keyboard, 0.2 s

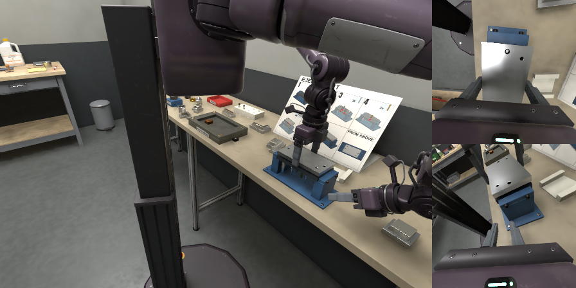R 347 444 483, -50 57 65, 87 28 42, 26. L 299 406 629, 0 100 0, 81 0 59, 90. Base. Camera 510, 0 49 87, 100 -1 0

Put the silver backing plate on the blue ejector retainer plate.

L> f1 s1 x10
